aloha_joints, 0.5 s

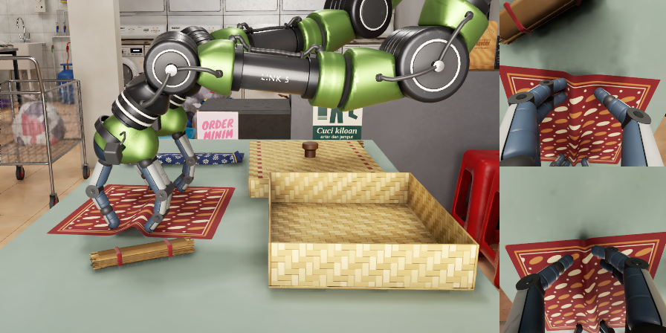R joints -33 43 42 -27 -53 -135, 674 111 817, 0 0 -100, -100 4 0, 33, tips 0 -23 146, 12 21 147, -12 33 147. L joints 9 25 73 9 -58 166, 682 305 817, 1 0 -100, 100 -4 1, 40, tips 0 26 146, 12 -31 147, -12 -32 147. Torso joints 618. Base. Camera 464 1038 1088, 6 -97 -25, -100 -6 -1
[0.163, 0.433, 1.266, 0.155, -1.010, 2.900, 0.32, 0.000, 0.026, 0.146, 0.012, -0.031, 0.147, -0.012, -0.032, 0.147, -0.570, 0.750, 0.726, -0.476, -0.931, -2.355, 0.26, 0.000, -0.023, 0.146, 0.012, 0.021, 0.147, -0.012, 0.033, 0.147, 0.618, 0.000, 0.000, 0.000]

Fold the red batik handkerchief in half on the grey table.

[0.162, 0.433, 1.258, 0.154, -1.009, 2.900, 0.02, 0.000, 0.003, 0.137, 0.012, -0.014, 0.142, -0.012, -0.014, 0.142, -0.572, 0.751, 0.715, -0.483, -0.926, -2.346, 0.10, 0.000, -0.013, 0.146, 0.012, 0.019, 0.147, -0.012, 0.032, 0.147, 0.617, 0.000, 0.000, 0.001]
